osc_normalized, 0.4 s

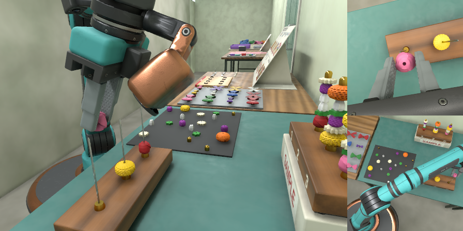R 423 -676 192, -37 6 -93, 16 99 0, 28. Camera 583 -982 301, -15 93 -32, 99 15 -4

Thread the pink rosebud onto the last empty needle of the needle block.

[-0.049, -0.014, -0.044, 0.000, 0.000, 0.000, 0.53]
